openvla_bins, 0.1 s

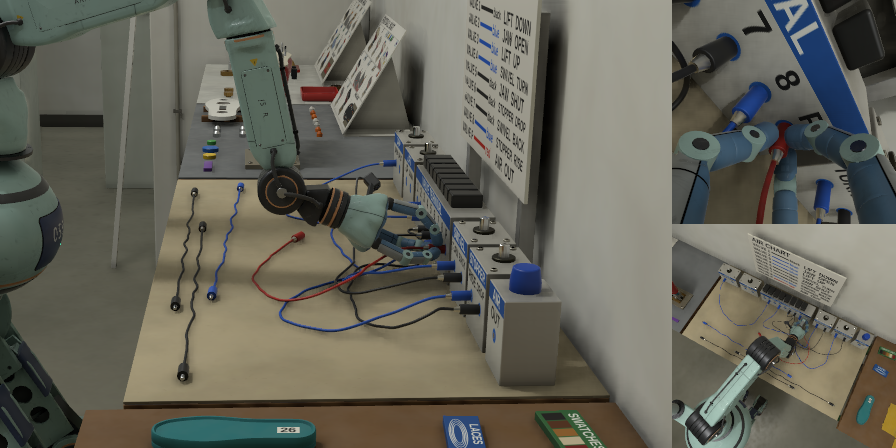R 149 35 1730, 92 35 14, 22 -21 -95, 7, tips 0 -13 145, 8 4 144, -10 7 145. Base. Camera 1344, 2 -96 -28

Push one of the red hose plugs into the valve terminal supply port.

129 129 129 128 128 128 10 128 127 129 130 129 130 126 129 130 128 128 128
